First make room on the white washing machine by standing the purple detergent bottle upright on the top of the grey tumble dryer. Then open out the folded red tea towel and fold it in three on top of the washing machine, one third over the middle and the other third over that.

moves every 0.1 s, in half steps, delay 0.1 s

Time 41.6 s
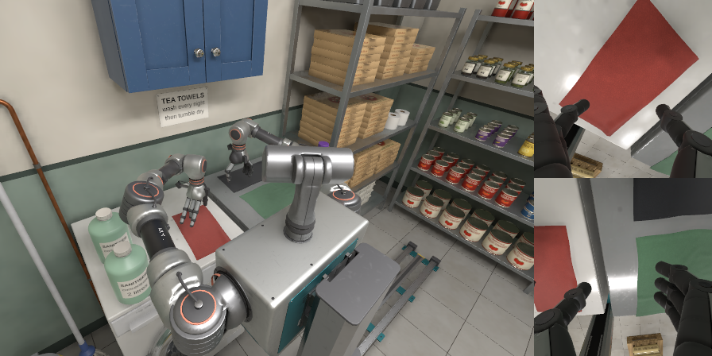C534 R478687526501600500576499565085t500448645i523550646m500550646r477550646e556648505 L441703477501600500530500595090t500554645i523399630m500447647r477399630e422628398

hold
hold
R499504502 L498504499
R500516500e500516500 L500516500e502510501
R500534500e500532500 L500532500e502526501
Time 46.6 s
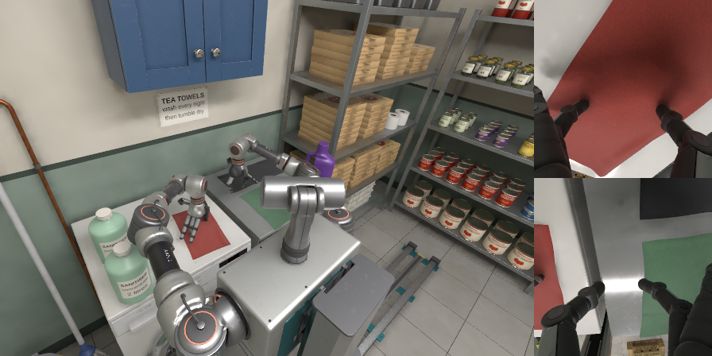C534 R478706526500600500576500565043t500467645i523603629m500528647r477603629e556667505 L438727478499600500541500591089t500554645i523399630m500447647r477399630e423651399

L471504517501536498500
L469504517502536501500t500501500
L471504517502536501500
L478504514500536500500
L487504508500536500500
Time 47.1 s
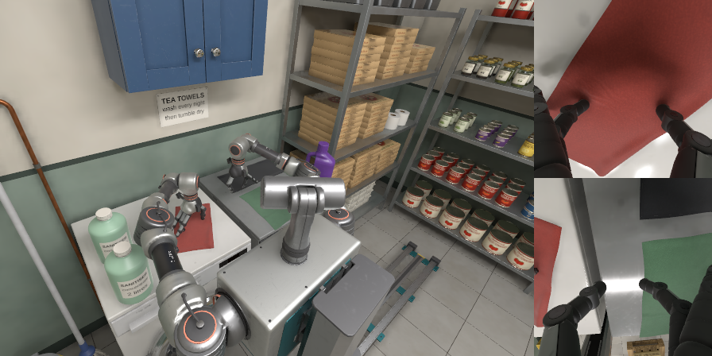C534 R478706526500600500576500565043t500468645i523603629m500529647r477603629e556667505 L431727482500600500567500574090t500555645i523399630m500447646r477399630e426654401

L492504504502534501500
L495504502503534499500
L497504501501536498500
L500504500500536500500
L502504501500536500500
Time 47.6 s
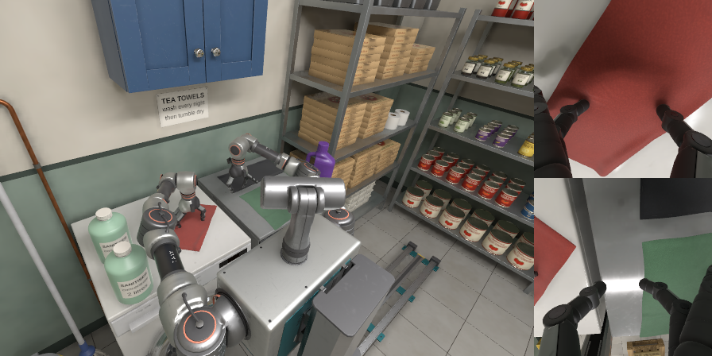C534 R478706526500600500576500565043t500468645i523603629m500529647r477603629e556667505 L429727483500600500589500545090t500555645i523399630m500447646r477399630e427656402

L500504500501536498500
L500504500501536498500
L500504500500536500500
L500504500500536500500
L500504500501536498500
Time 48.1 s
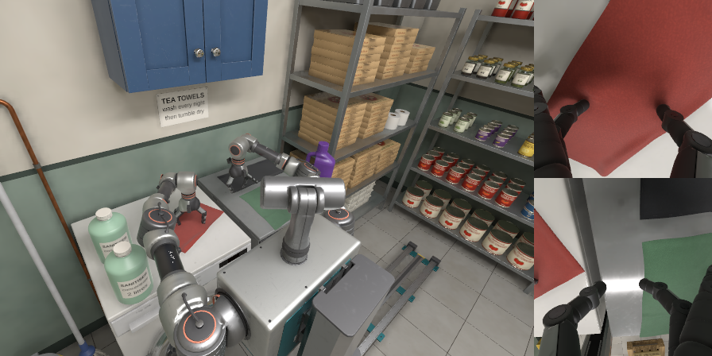C534 R478706526500600500576500565043t500468645i523603629m500529647r477603629e556667505 L429727483499600500599501515090t500555645i523399630m500447646r477399630e427656402

L500504500501536498500
L500504500500534500500
L500504500500528500500
L502504501499520497500
L502504501499512497500t500499500
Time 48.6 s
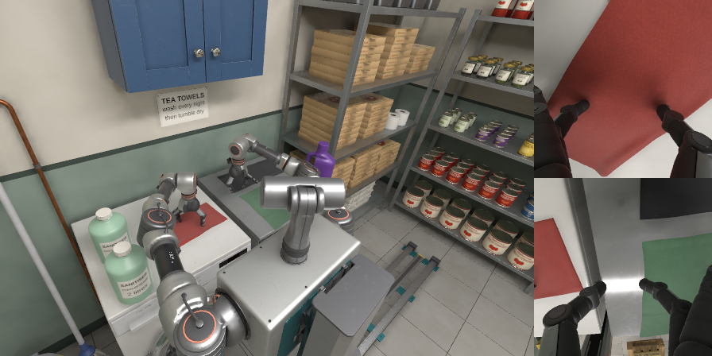C534 R478706526500600500576500565043t500468645i523603629m500529647r477603629e556667505 L429727483499600500599501483090t500555645i523399630m500447646r477399630e427656401

hold
hold
hold
R494504500 L500496500t500496500m500505500
R484508497 L496488501500498500500t500491500m500510500
R471512492 L484480498502492501500t500489500m500512500
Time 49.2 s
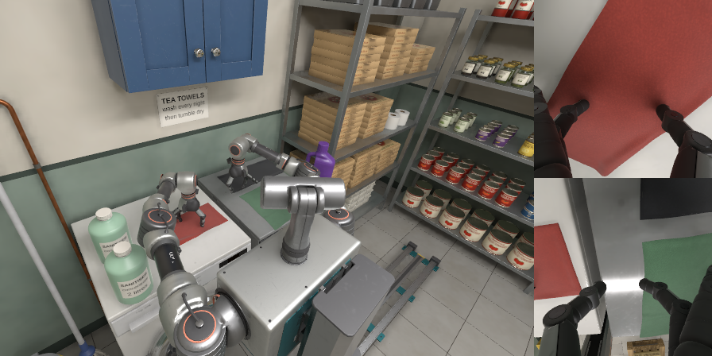C534 R478706526500600500576500565043t500468645i523603629m500529647r477603629e556667505 L429727483500600500598500478088t500554645i523399630m500448646r477399630e427656401

R460516488502500501500 L473476493503484499500t500491500m500512500
R452522485506500502500 L460482488504470499500t500494500m500512500
R447524483507500505500 L446492485506460502500t500495500m500512500
R442526484505500504500 L440500483507454505500t500494500m500505500
R442526484505500504500 L440502483508452503500t500491500m500505500
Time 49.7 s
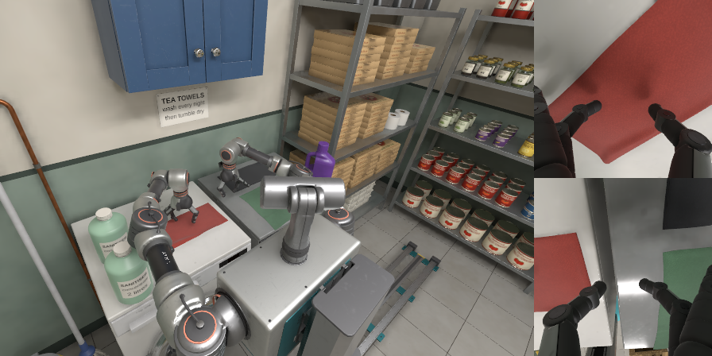C534 R465712522498600504576499565043t500468645i523603629m500529647r477603629e544669502 L418722481498600503600502504058t500542645i523399630m500467646r477399630e419652396

R442526484507500505500 L438500483508452503500t500495500i500499499m500508499r500499499
R442526484507500505500 L436500482507452505500t500483497i500502501m500528492r500502501
R442526484507500505500 L438502483507452505500t500497500i500499499m500501500r500499499
R444526485507500505500 L442502484506454502500t500497500m500497501
R452524485507500505500 L450504487506460502500t500501501i500497498m500486504r500497498
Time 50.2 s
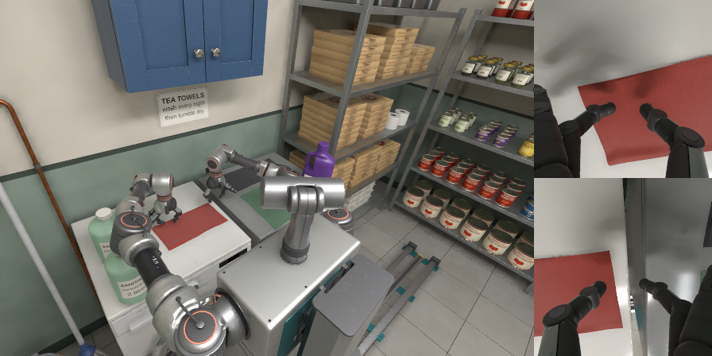C534 R449719518495599509576498565043t500468645i523603629m500529647r477603629e532671497 L401723476492599508587503549032t500531644i523401633m500481644r477401633e411651389

R463522489505500504500 L460508488506468502500i500496496r500496496
R479516495 L477508492504482501500i500497497r500497497
R492510497 L492506497i500498498r500498498
L499502502499498502500
L499500502
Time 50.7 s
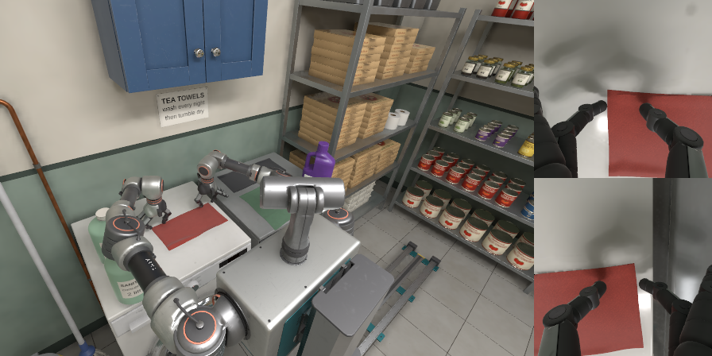C534 R442724516493599512576498565043t500468645i523603629m500529647r477603629e528672495 L393724474489599509575502566043t500531645i523398629m500470647r477398629e409652387

L500500500
hold
R498500499
R497504503 L501504498
R494508504 L503508497500502500500
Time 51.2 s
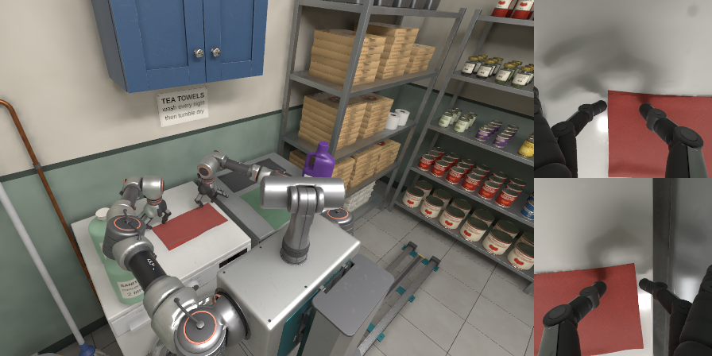C534 R442724516493599512576498565043t500468645i523603629m500529647r477603629e528672495 L393724474489599509575502566043t500531645i523398629m500470647r477398629e409652387

R492512504 L502510494
R492514504 L500510494
R495510502 L501510496
R497506501
L501504498
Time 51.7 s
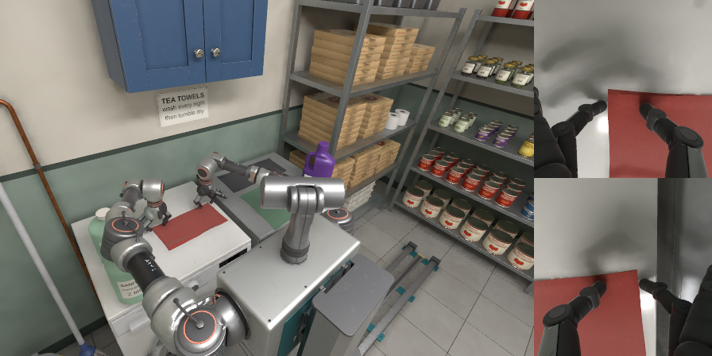C534 R440727517493599512576498565043t500468645i523603629m500529647r477603629e526673494 L394727473489599509576502565043t500531645i523398629m500470647r477398629e408653386

hold
hold
Rt500501500
Rt500503500m500497500 Lt500497500m500504499
R498502499t500505500m500495500 L501504503t500495500m500506500
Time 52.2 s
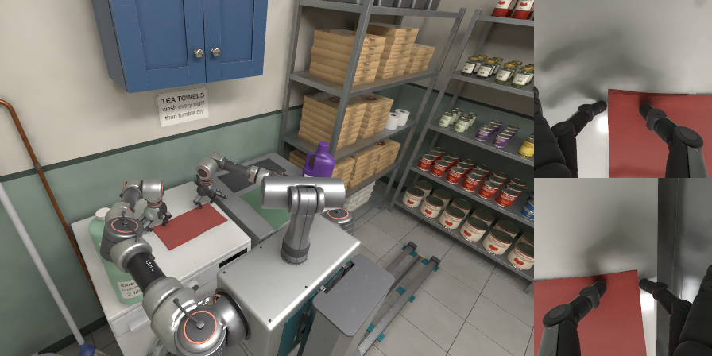C534 R440727517493599512576498565043t500469645i523603629m500529647r477603629e526673494 L394727473489599510576502565043t500531645i523398629m500470647r477398629e408653386

R497502497t500505500m500495500 L503504503
R497502497t500505500m500495500 L505504504t500495500m500505500
R494502498t500505500m500495500 L505504504t500495500m500506500
R494502498503500499500t500505500m500495500 L503504503t500495500m500506500
R495502496t500505500m500495500 L503502503497500501500t500495500m500505500
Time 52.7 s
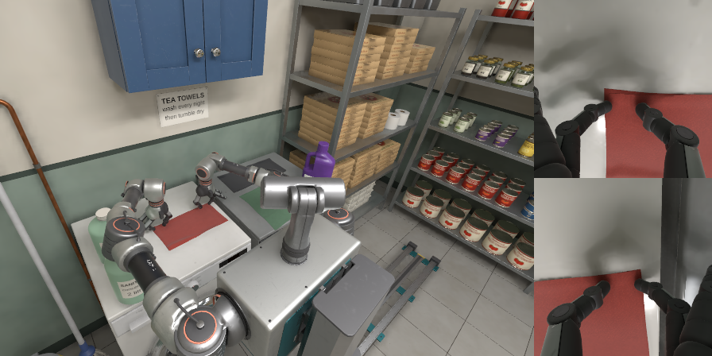C534 R439727516493599512576497565029t500475645i523603629m500521647r477603629e525673493 L395727474489599510576502565028t500525645i523398629m500480647r477398629e409653387

R495502496503502497500t500505500m500494500 L505502504497500503500t500495500m500506500
R496502499t500505500m500494500 L504504506497500503500t500495500m500506500
R496502499503500497500t500505500m500494500 L502504505497500503500t500495500m500506500
R494502498503500497500t500505500m500494500 L503502503496500505500t500496500m500506499
R494504498504500495500t500506500m500494500 L503502503496500505500t500496500m500506499
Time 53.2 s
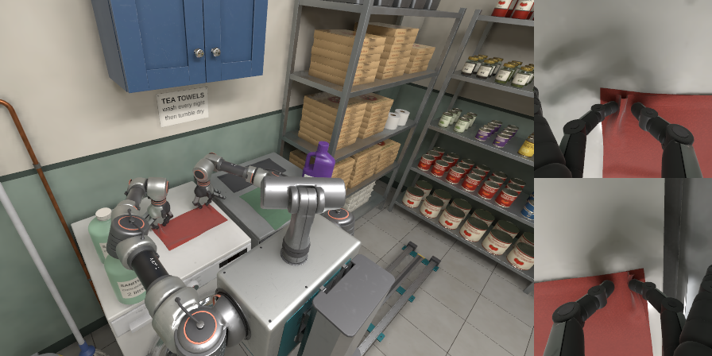C534 R438726515495599515576494565017t500480645i523603629m500514647r477603629e523672492 L396726475487599507575505565015t500520645i523398629m500487647r477398629e411653389

R494504498t500506500m500494500 L504504506496500505500t500495500m500505500
R494504498503502497500t500506500m500494500 L504504506m500504500
R494504498503502497500t500506500m500494500 L502504505497498503500t500496500m500504500
R496504499501500496500t500506499m500493499 L501504504497498503500t500496500m500505500
R496504499501500496500t500506499m500493499 L501504503497500503500t500496500m500505500
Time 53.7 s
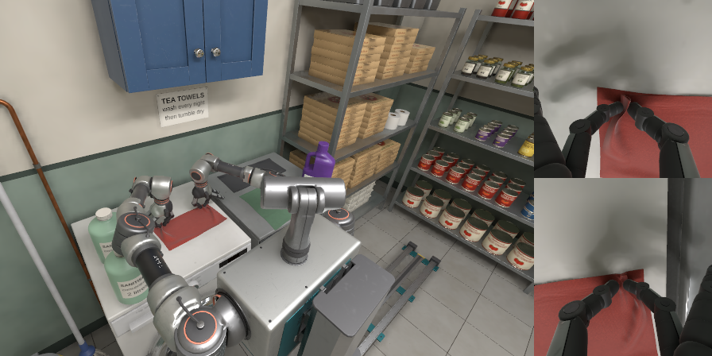C534 R436726513498599517576491564002t500487645i523603629m500506647r477603629e520671491 L398726476483599505575510566002t500514644i523398629m500494647r477398629e414653392

Rt500506499m500494499 L501504503t500496500m500505500
Lt500496500m500505499
Rt500503499m500495498 Lt500498500m500505499
Rt500508497i500498502m500487494r500498502 Lt500495498i500501501m500510495r500501501
Rt500512494i500495505m500480489r500494505 Lt500490496i500506505m500518491r500506505
Rt500514493i500492506m500479488r500492506 Lt500486494m500523487
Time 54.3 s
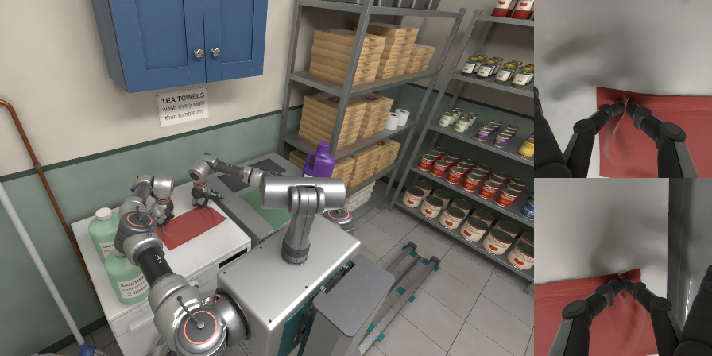C534 R436726513499598518576489564000t500489645i523602630m500502647r477602630e519671490 L398726476483598504575511566000t500513645i523398630m500495648r477398630e415653393

Ri500493506r500493506 Li500506505r500506505
Rt500513494i500494505r500494505 Li500506505r500506505
Ri500493505r500493505 Li500507505r500507505
R502496501 L498498499i500507505r500507505
R502484501 L499486497i500507504r500507504
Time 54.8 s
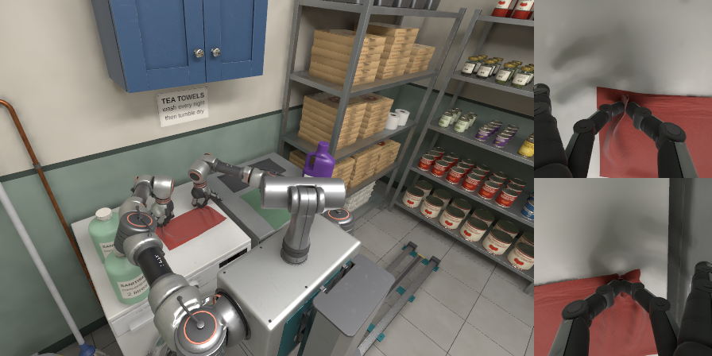C534 R436726513499598518576489564000t500490645i523591639m500501647r477591639e519671490 L398726476483598504575511566000t500512645i523408638m500495648r477408638e415652393

R502476501i500496502r500495503 L501476498i500507504r500507504
R501472496i500496502r500495503 L503472497i500506504r500506504
R501478496i500495502r500495503 L503480497i500507504r500507504
Ri500495502 Li500505502r500505502
Ri500495502r500498501 L499498502i500502501r500501501
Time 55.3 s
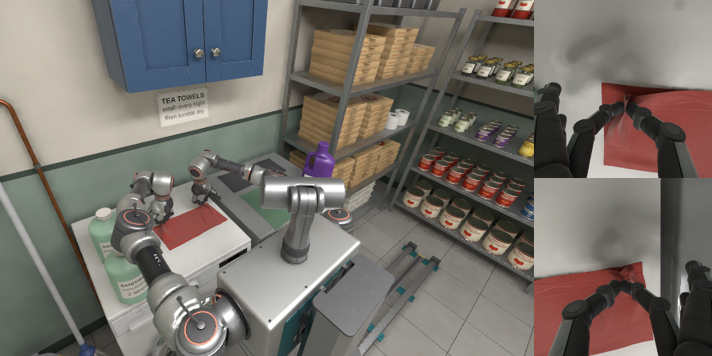C534 R437721513499598518576489564000t500490645i523584642m500501647r477585642e520668491 L398721475482598504575511566000t500512645i523416643m500495648r477416643e414649392

Ri500495502 Li500502500r500502500
Ri500496502m500483489r500499501 Li500503501
Rr500499500 Li500503501r500500499
R501500503t500510495i500502499m500487491r500501499 Lr500502501
R502500505499500502500t500500498i500512494m500500497r500508495
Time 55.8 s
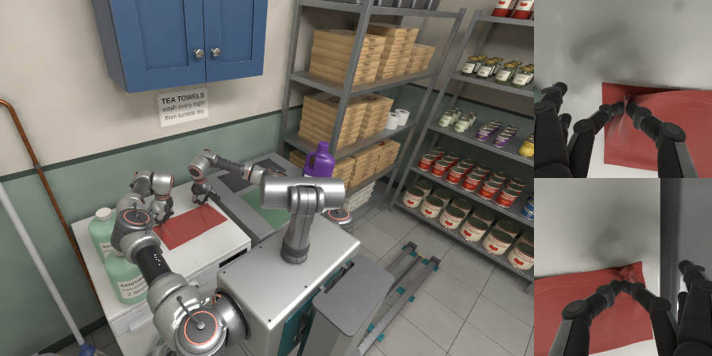C534 R437721513499598518576489564000t500490645i523578645m500502646r477582644e520668491 L398721475483598504575511566000t500512645i523422645m500495648r477420644e414649392

R503502510497500503500t500490500i500519489m500514500r500517489
R506502513497500503500t500487501i500518489m500518501r500516488
R506502513497498503500i500513491r500512490
R506502513497498503500i500508493r500504496
R506502513497500503500t500497500m500503500r500507494
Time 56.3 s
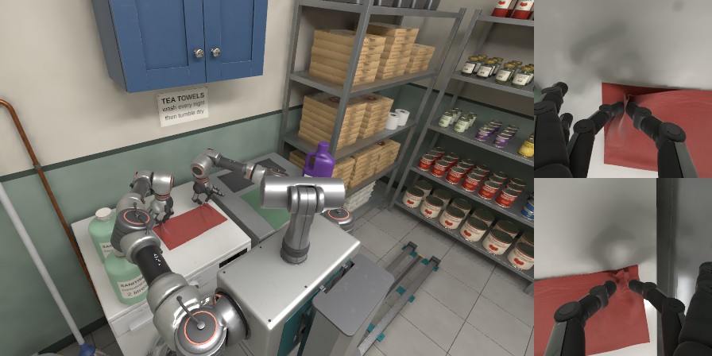C534 R438721516496599515576493565022t500479645i523600632m500519647r477598634e522669493 L398721475483598504575511566000t500512645i523422645m500495648r477423645e414649392

R506500513496500505500i500503497
R505504510t500501500i500502498m500499500r500504496
R504508508499500502500t500501500r500501499
R502514505
R501518503
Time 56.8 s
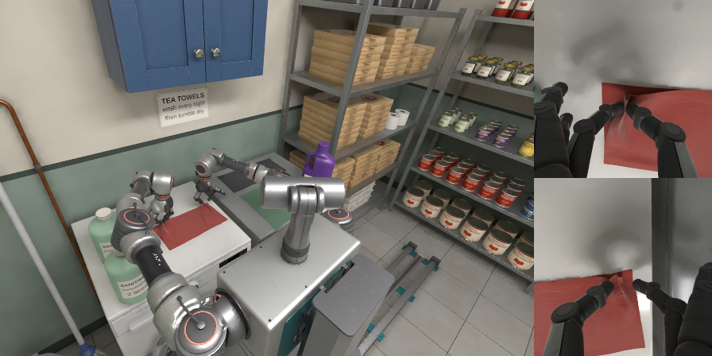C534 R439723518494599513576497565024t500478645i523598633m500520647r477602629e524670493 L398721475483598504575511566000t500512645i523422645m500495648r477423645e414649392

R500518500i500503498
R500516500
R500512500i500504496
R500508500
hold
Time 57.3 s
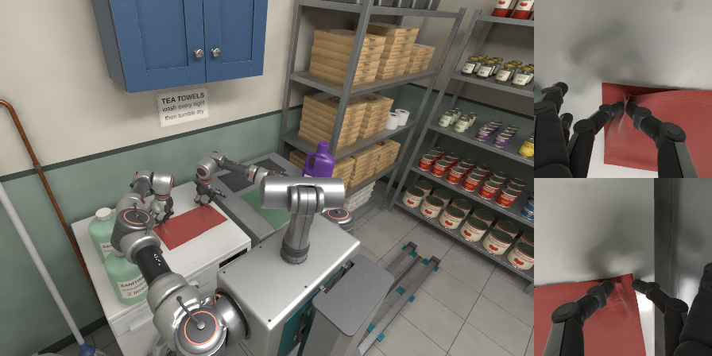C534 R439726519493599513576497565023t500479645i523601631m500520647r477602629e524672493 L398721475483598504575511566000t500512645i523422645m500495648r477423645e414649392

Rt500499500
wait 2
R498504499500500500500t500502501m500496500
R497504497t500504501m500495500
R495504496497498501500m500495500
R495504496t500504500m500495500
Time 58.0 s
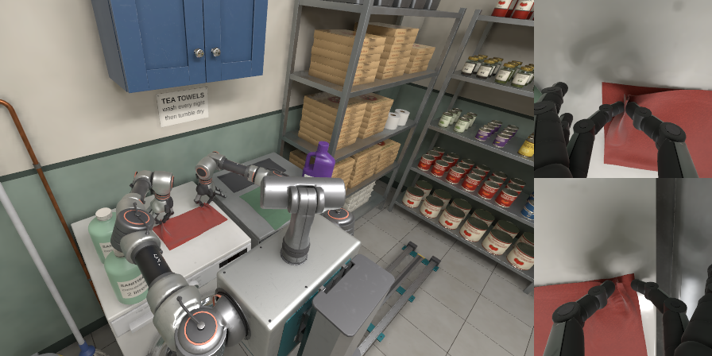C534 R439727518493599513576497565019t500481645i523602629m500517647r477602629e524672493 L398721475483598504575511566000t500512645i523422645m500495648r477423645e414649392

R497504497500500500500t500505500m500495500
R497504497t500504500m500495500
R495504496503500497500t500504501m500494500
R495504496504500495500t500504501m500494500
R496504499504502495500t500504501m500494500
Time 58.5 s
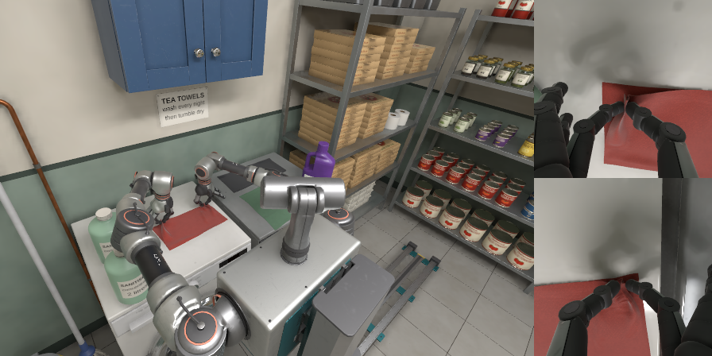C534 R437727517493599513576497565004t500488645i523602629m500509647r477602629e522672492 L398721475483598504575511566000t500512645i523422645m500495648r477423645e414649392

R498504499504502495500t500504500m500494499
Rt500505500m500493499
R499504502503500497500t500503500m500496499
Rt500506497i500499501m500489495r500499501
Rt500511495i500496504m500481491r500495504
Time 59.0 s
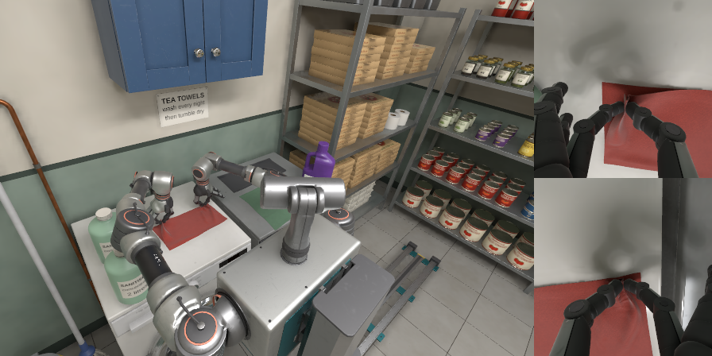C534 R437726517496599516576493565000t500491646i523602629m500508649r477602629e521671491 L398721475483598504575511566000t500512645i523422645m500495648r477423645e414649392

R500506500t500515493i500494505m500475487r500494505
Ri500494505r500494505
Ri500494505r500494505
R502500501i500494505r500494505
R502494501i500493505r500493505
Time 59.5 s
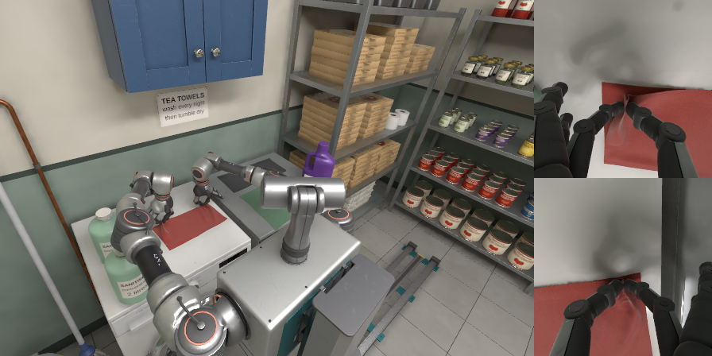C534 R437726517496599516576493564000t500491645i523596635m500508648r477596635e521671491 L398721475483598504575511566000t500512645i523422645m500495648r477423645e414649392

R501486498
R501478496
R503478499i500496503r500497502
R503484499i500495503
Ri500496502
